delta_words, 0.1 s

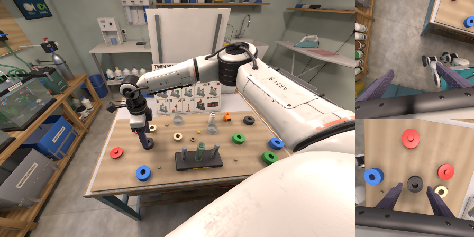R -144 451 339, 0 100 0, -10 0 100, 74. L -371 246 -102, 0 100 0, 88 0 48, 128. Base. Head -29 44. Camera 1375, 0 70 72, 100 0 0

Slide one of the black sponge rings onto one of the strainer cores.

R left 1 down 7 tipaway 0 L right 0 B500500500
